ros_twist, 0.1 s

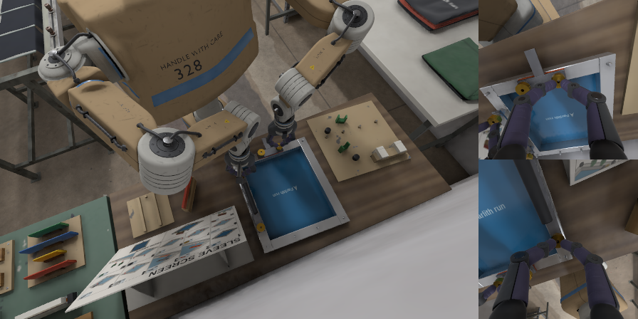R 296 -91 79, 1 -6 -100, -71 -70 4, 6, tips 0 -11 146, 0 11 147. L 308 88 72, 0 0 -100, 59 81 0, 5, tips 0 11 146, 0 -10 146. Base. Camera 541 -252 836, -35 23 -91, 67 74 -7

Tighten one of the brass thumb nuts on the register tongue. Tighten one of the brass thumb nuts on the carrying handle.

right_twist: {linear: {x: -0.005, y: -0.001, z: -0.028}, angular: {x: 0.14, y: 0.00, z: -1.05}}
right_gripper: {position: 0.006}
right_thumb: {thumb_x: 0.000, thumb_y: 0.000, thumb_z: 0.000}
right_index: {index_x: 0.000, index_y: 0.000, index_z: 0.000}
left_twist: {linear: {x: -0.007, y: 0.002, z: -0.030}, angular: {x: 0.00, y: 0.01, z: -1.13}}
left_gripper: {position: 0.006}
left_thumb: {thumb_x: 0.000, thumb_y: 0.000, thumb_z: 0.000}
left_index: {index_x: 0.000, index_y: 0.000, index_z: 0.000}
cmd_vel: {linear: {x: 0.000, y: 0.000}, angular: {z: 0.00}}
